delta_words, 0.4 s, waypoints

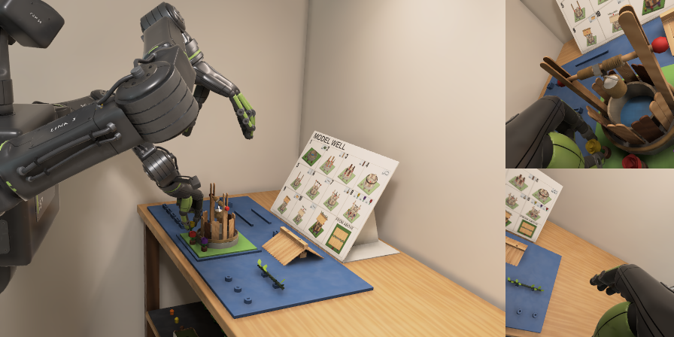R -60 209 1034, 0 100 0, 99 0 15, 96, tips 15 -12 123, 21 106 124, 4 106 125, -13 107 122, -28 104 102. L -148 544 1394, 1 100 8, -55 8 -83, 5, tips 17 -33 124, 17 -59 126, 7 -45 63, -10 -43 56, -22 -41 51. Base. Camera 601, 1 26 96, 100 -4 0

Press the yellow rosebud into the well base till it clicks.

R right 0 tipaway 0t500500500 L left 1 down 7 tipaway 0 close 5t502483494i501517494m500500501r500500500l501500501 B500500500
